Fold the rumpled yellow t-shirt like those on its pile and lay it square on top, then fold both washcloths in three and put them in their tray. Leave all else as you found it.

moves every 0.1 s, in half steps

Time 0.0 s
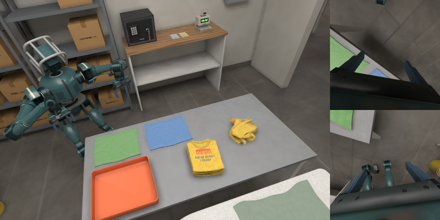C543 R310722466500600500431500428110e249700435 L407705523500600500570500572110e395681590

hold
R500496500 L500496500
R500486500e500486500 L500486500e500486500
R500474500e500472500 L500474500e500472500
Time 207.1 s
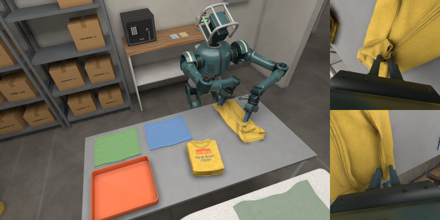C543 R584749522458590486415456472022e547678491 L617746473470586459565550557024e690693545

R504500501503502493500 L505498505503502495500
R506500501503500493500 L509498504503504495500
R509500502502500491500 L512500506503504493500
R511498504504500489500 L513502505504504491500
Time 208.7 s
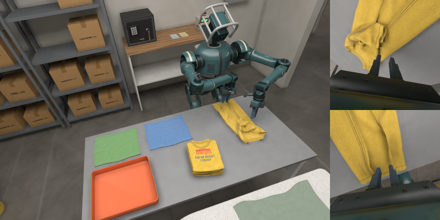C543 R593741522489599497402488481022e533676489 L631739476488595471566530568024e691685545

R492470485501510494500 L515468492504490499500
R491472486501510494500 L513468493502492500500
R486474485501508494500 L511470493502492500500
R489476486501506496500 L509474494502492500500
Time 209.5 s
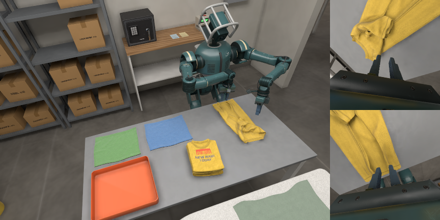C543 R589732517495600499401495490022e523671488 L634729474491595472560528575024e691680544

hold
R501500498500502500486
R505502497500504498500 L502498500502496501500
R511504495500506498500 L503498497505490503500
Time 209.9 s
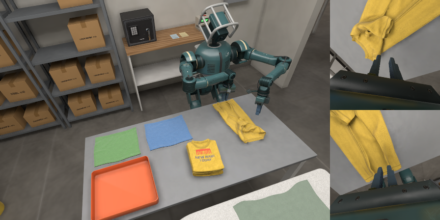C543 R590732517496600499400496491008e523671488 L635729474491596473559528576024e691680544

R515508492500508498500 L503498493505486503500
R516512490500510498500 L502498491505484505500
R516516490500512498500 L504496491508480506500
R518518490501514498500 L504496493510478506500
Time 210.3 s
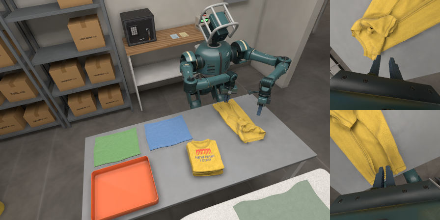C543 R593734515497600499400497498007e525673488 L635728472490596475549526583024e689680543

R518522490501514496500 L506496490508476506500
R514526491499514496500 L506498488508476506500
R513528493499514496500 L506498488510476506500
R511530495499512496500 L504496489510476508500
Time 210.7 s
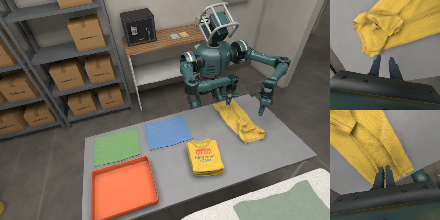C543 R597740513499600499401499510007e527676488 L637728470490598481530521593024e687680541

R507532496 L504494491508476508500
R505532497 L504496493508478506500
R505530497500500500500 L504496493507480504500
R504528499 L502496491507482504500
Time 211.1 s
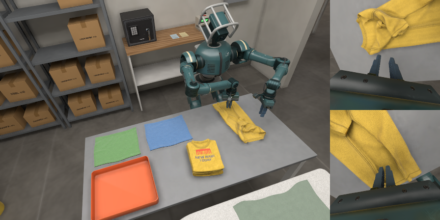C543 R598746512500600499401500513007e528681488 L638727468487598485514517598024e685679539

R502524500 L503498493505486505500
R501518498 L503498497503490503500
R501510498 L502500500502494501500
R500504500
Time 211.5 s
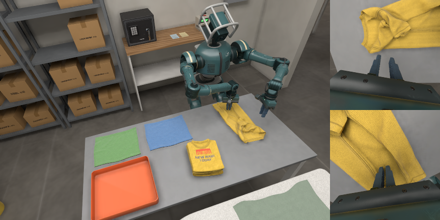C543 R599751512500600499401500513007e529683488 L638726467486598487503513599024e684679538

hold
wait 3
R500502500
R500504500
R500504500
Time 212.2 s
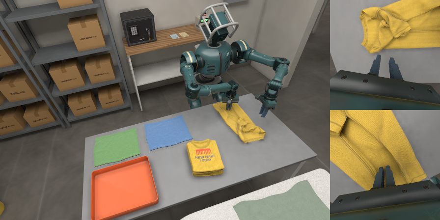C543 R599752512500600499401500513007e529683488 L638726467486598487503513599024e684679538

R500504500
hold
R500502500
hold
hold
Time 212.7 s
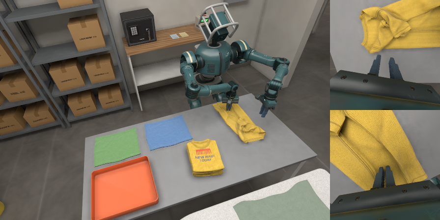C543 R599752512500600499401500513007e529683488 L638726467486598487503513599024e684679538

hold
R500500502
R499502504
R497504507
R496504509
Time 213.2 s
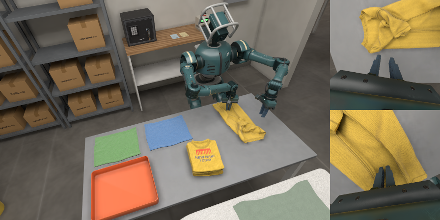C543 R598753513500600499401500513007e529684488 L638726467486598487503513599024e684679538

R496502511
R497502513500500500497
R495504515
R496504517502500500505
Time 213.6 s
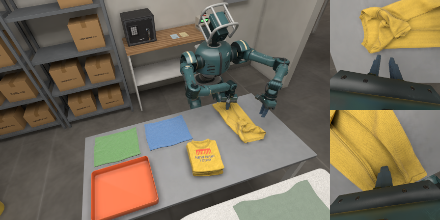C543 R597753516500600499401500513000e529684488 L638726467486598487503513599024e684679538

R496504517
R494504518
R494504518
R494504518
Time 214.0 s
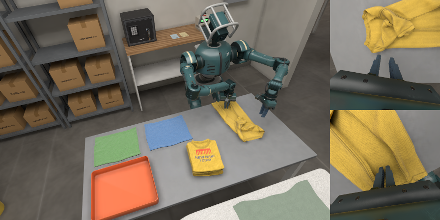C543 R597753519501600500401501513006e529685488 L638726467486598487503513599024e684679538

R494504518
R496504517
R495502515
R495504513
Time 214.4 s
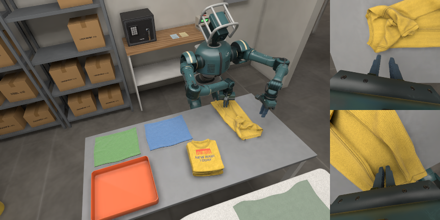C543 R595753523501600500401501513007e529685488 L638726467486598487503513599024e684679538

R496504511
R496502511
hold
hold
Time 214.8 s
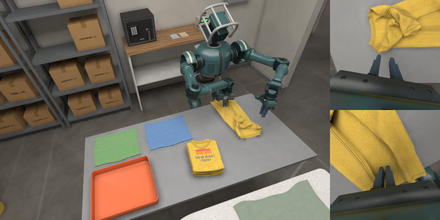C543 R595753524501600500401500513007e530685488 L638726467486598487503513599024e684679538

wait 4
R499504502
R497504507
R496502509500498502500
R496502511
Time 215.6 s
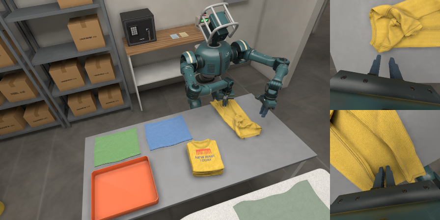C543 R595753525500600500401500512007e530685488 L638726467486598487503513599024e684679538

R496504511
R495504513500500502497
R495502513
R496502509502500501506
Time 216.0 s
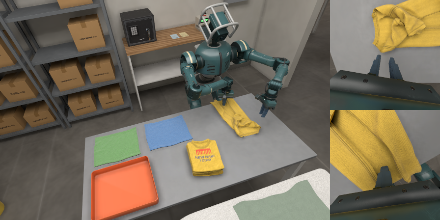C543 R594753528499600500401499512000e531685489 L638726467486598487503513599024e684679538

R497504507
R499504502500500500500
hold
hold
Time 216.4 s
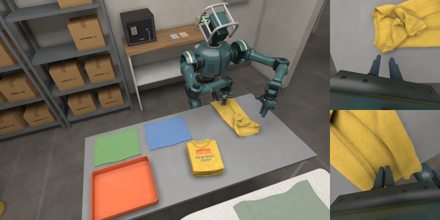C543 R594753529499600500401499512006e531686489 L638726467486598487503513599024e684679538

hold
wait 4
R500496500500500500531 L500500498500500500512
R500488500 L501500498
R500482498502502500500 L502500500500498500500
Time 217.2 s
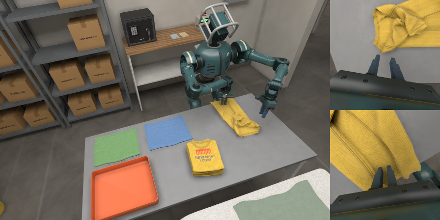C543 R594752529499600500401499512017e531685489 L638726467486598487503513599034e684679538

R500478498
R497478497500502498500 L500500500500498502500
R497476495500502498500 L502500500
R496474493500504498500
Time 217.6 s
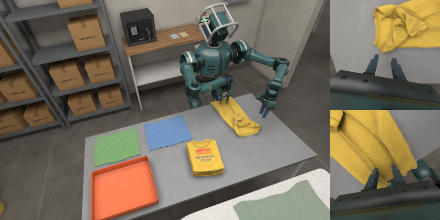C543 R593748528501600501401500514037e529682488 L638726467485598487502513599036e684680538

R498476492 L502502500500498500500
R498476490501502498500 L502502500500498502500
R495474489501504498500 L502502500500498502500
R495476489501506498500 L501500498500498502500
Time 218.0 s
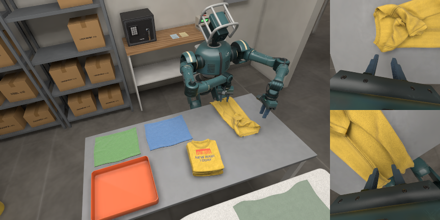C543 R592741526502600501401502517037e526679488 L639726466484598487500513599036e685680538

R495478487501508498500 L501500498500498502500
R495482481501512498500 L501502498500496502500
R494484475503516495500 L501502498502494501500
R494484466505518495500 L502502500503494503500
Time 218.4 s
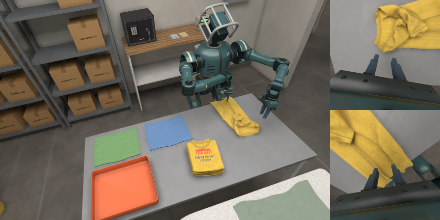C543 R591737522505600503403504525037e520678488 L639727466483598488497512599036e684680538

R497482460505520495500 L500502500501494504500
R499482453503522495500 L500502500501494504500
R498484447503522495500 L500502500501494504500
R496486439505520495500 L500504498503494503500
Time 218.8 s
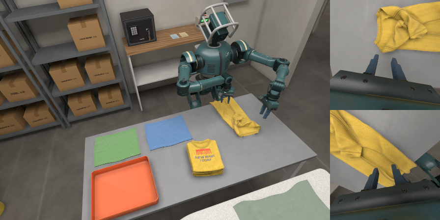C543 R591733511510599505409507541037e513677489 L639727466481597488492511599036e685681539

R495488435505520495500 L500504498503494503500
R497490433503522497500 L501504498501494504500
R501492434503522497500 L503504497501494504500
R503492432505522495500 L503504497501494504500
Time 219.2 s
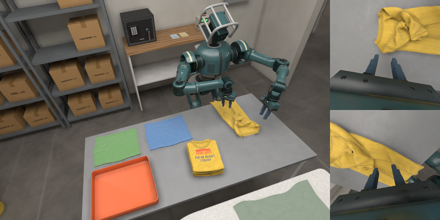C543 R590731498513599506416508554037e508678490 L639728466479597488488509599036e685682539

R503492432504522493500 L501506498501494504500
R505494435503522495500e494496501 L502506500503494503500
R506498439503522495500 L502506500503494503500
R508500445503520497500 L499506496
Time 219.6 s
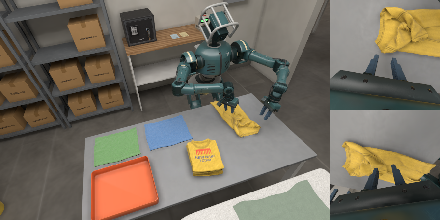C543 R591729482519598507428509569037e507678490 L640729465477597489482507598036e685683539

R507504449505520497500 L499508494502496501500
R508506453505518497500 L499508496503494503500
R508508453506518499500 L500510498501494504500
R508510453504518499500 L499510496501496504500
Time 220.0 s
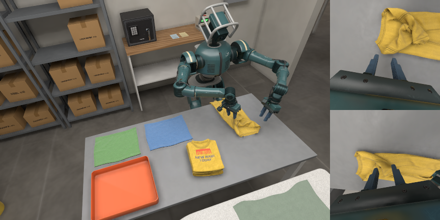C543 R593731471522597509439507579037e509679489 L640731464475596489478505598036e684684539

R506512454503518497500 L499512496502496501500
R505512458503516497500 L499512496502496501500
R505512462503514497500 L499512496500496502500
R508512463503514497500 L499512496501496504500
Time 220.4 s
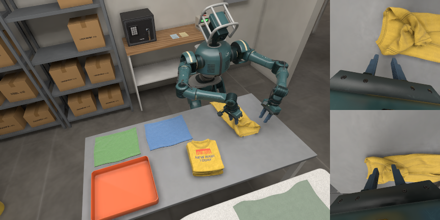C543 R594733462525596509450505586037e513681489 L640734463474596490475504597036e684685538

R508512465504514499500 L499512494503496503500
R509510467504514499500 L499512494502496501500
R507512470504514499500 L499512496500496502500
R506514472503512497500 L499512496500496502500
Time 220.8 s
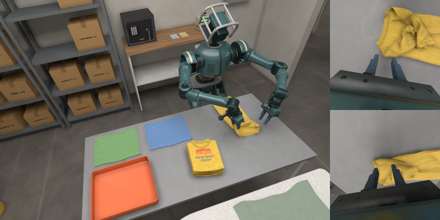C543 R596736454527596510459502591037e517683488 L639736462472595490472502596036e683687537

R507514476503510497500 L499512496
R506512480502510500500 L499510496500498502500
R504510483502510500500 L500508498500498502500
R504510483502508500500 L500508498502498500500
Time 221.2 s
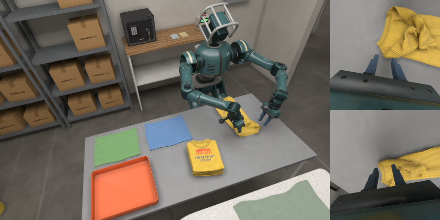C543 R597739450528595510466500594037e521685488 L639739461471595490471501596036e682688537

R505510485502506500500 L498508499502498500500
R502506491
hold
hold
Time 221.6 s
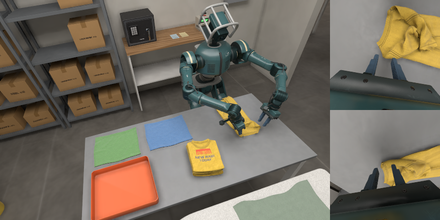C543 R598740447529595510469499595037e523685488 L639740461471595491470500595036e682688537

hold
R502506500 L500506498
R504512501 L498514499
R507518504500502500500 L495520497
R507522504 L497522497
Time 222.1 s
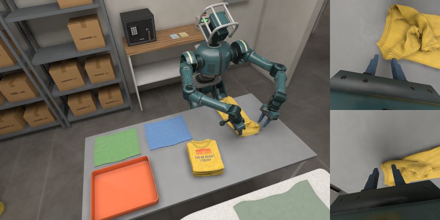C543 R599742448529595510470499595037e523687488 L638742461471595491470500595036e681689536

R510526506498500499500 L495524497
R511528504 L493526496
R509526504 L493524496
R509524504 L495522497500500502500
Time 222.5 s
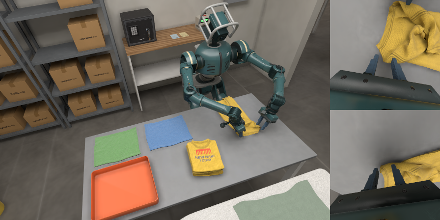C543 R600748449530595509470500595037e524689489 L637747460471595491470500595036e679692536

R507518503 L496520499
R505514503 L496514499
R502508501 L498508499
hold
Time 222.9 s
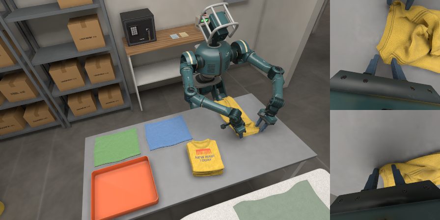C543 R602751449530595509470500595037e526691489 L636751460470595491470500595036e678694535

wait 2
R500500500
R502502500 L500504500
R502504500 L498506500
R502506501 L498506500
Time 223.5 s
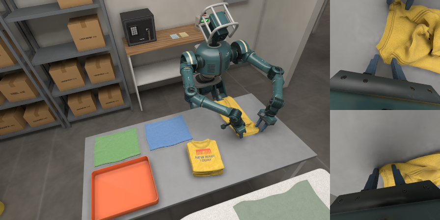C543 R602752449530595509470501595037e526691489 L636752460470595491470500595036e678694535

R502506501 L498504499
R502506500500500500497 L498506499
R500506500500500500490 L498506499
R500506500500500500497 L498506500
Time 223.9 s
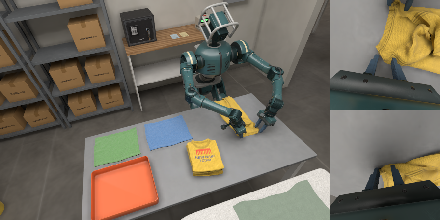C543 R602753450530595509470500595028e526692489 L636752459470595491470500595036e678694535

R500506500500502500508
hold
R500506500
hold
L500506498
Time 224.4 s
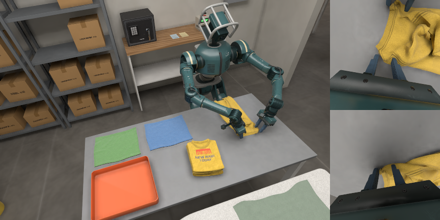C543 R603753449530595509470500596036e526692489 L636752460470595491470500595036e678694535

hold
hold
hold
R500506500500500500490 L500504500500500500464
R500506500500500500490
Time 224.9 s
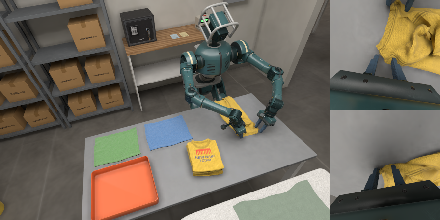C543 R603753449530595509470500596031e526692489 L636752460470595491470499595032e677694535

R500506500500500500490
R500506500500500500490
R500506500500500500490 L500506498
R500508498498500500492
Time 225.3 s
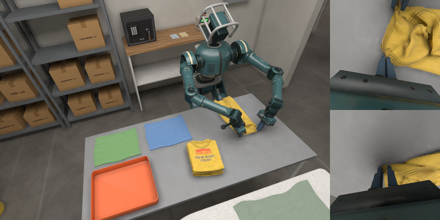C543 R603753450530595509470500595013e526692489 L636753459470595491470499595002e677695535

R500508498498500500494
R500506500500500502495 L500506500
hold
R500508500
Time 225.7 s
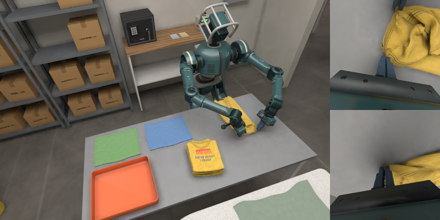C543 R603753449530595509470501595004e526692489 L635753459470595491470500595002e677695535

hold
L500508500
hold
hold
hold
L500506500
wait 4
R500500500500500500500 L500500500498500499500
R499494502 L500494502
R499484504498500500500 L499486504498500499500
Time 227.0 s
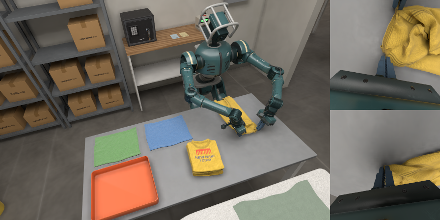C543 R603752450530595508470501595004e526692489 L635752460471595490470501595002e678694535

R497476505496500499490 L497478507498500499500
R495474505 L498474509496498499500
R496474507498500499500 L496472509
R496472511496500499500 L496470509496500499500
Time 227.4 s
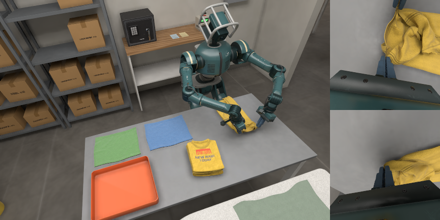C543 R602746451531595506470504595004e522689489 L635746462472595487469504595002e681692537

R497470513 L496470511496500499500
R497470513498500499500 L497470513496500499500
R497470513495500497500 L497468515495500497500
R495468515493502497500 L493468516493498497500
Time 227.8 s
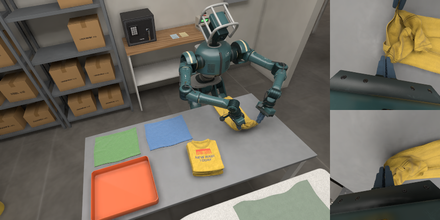C543 R601739454532595502471508595004e518686489 L634739465473595483469508595002e685689539

R492470518493502497500 L494472518493498497500
R492472518493500497500 L494472520491500498500
R491474516491500498500 L495472522491498498500
R492474518491502498500 L492474520493498497500
